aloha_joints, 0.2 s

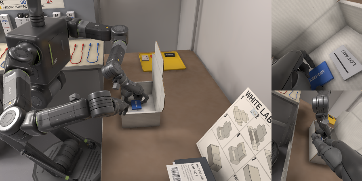R joints 62 60 -38 80 115 -98 -61, 447 -340 120, -10 15 -98, 11 98 14, 0, tips 65 95 80, 23 80 105, 5 84 111, -13 78 106, -32 69 91. L joints 89 0 -98 86 49 -91 105, 495 -84 6, 1 1 -100, -96 -26 -2, 30, tips 16 -16 107, 16 -77 107, 7 -45 62, -10 -43 56, -22 -42 51. Torso joints 277. Base. Camera 684 -1005 720, -17 81 -56, 98 19 -1
[1.546, -0.004, -1.718, 1.506, 0.858, -1.583, 1.833, 0.31, 0.016, -0.016, 0.107, 0.016, -0.077, 0.107, 0.007, -0.045, 0.062, -0.010, -0.043, 0.056, -0.022, -0.042, 0.051, 1.079, 1.048, -0.665, 1.402, 2.012, -1.712, -1.057, 0.00, 0.065, 0.095, 0.080, 0.023, 0.080, 0.105, 0.005, 0.084, 0.111, -0.013, 0.078, 0.106, -0.032, 0.069, 0.091, 0.277, 0.000, 0.000, 0.000]

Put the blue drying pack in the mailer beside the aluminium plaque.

[1.562, -0.001, -1.699, 1.512, 0.874, -1.597, 1.820, 0.36, 0.015, -0.011, 0.112, 0.015, -0.081, 0.112, 0.007, -0.045, 0.065, -0.010, -0.042, 0.058, -0.022, -0.041, 0.053, 1.078, 1.049, -0.664, 1.404, 2.013, -1.711, -1.057, 0.00, 0.064, 0.095, 0.080, 0.023, 0.081, 0.105, 0.005, 0.084, 0.111, -0.014, 0.079, 0.106, -0.031, 0.069, 0.091, 0.277, 0.000, 0.000, 0.000]
